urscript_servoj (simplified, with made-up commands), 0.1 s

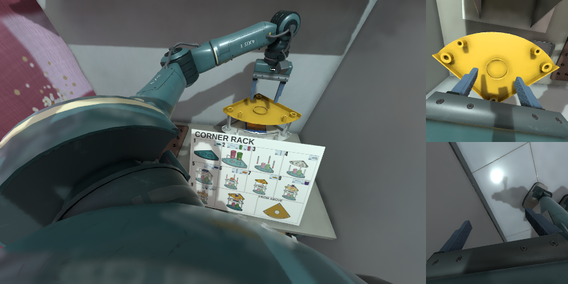R joints -13 24 -42 30 -126 8 -39, 32 -377 443, 1 -3 -100, -53 85 -3, 110. L joints 91 48 -74 76 -93 106 63, 534 331 1118, 0 0 -100, -58 81 0, 75. Torso joints 458. Base. Head 52 46. Camera 79 63 1388, 43 55 -72, 78 -62 0
right: servoj([-0.2316, 0.4184, -0.7338, 0.5244, -2.1969, 0.1382, -0.6809])
right: rq_move(0)
left: servoj([1.5891, 0.8444, -1.2942, 1.3333, -1.6227, 1.8577, 1.1026])
left: rq_move(80)
set_torso([0.458])
set_base([0.000, 0.000, 0.0000])
set_head([0.9014, 0.8008])

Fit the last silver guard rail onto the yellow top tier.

right: servoj([-0.2269, 0.4177, -0.7449, 0.5173, -2.1788, 0.1339, -0.6901])
left: servoj([1.6128, 0.8457, -1.3045, 1.3414, -1.6074, 1.8698, 0.9527])
set_base([0.000, 0.000, -0.0001])
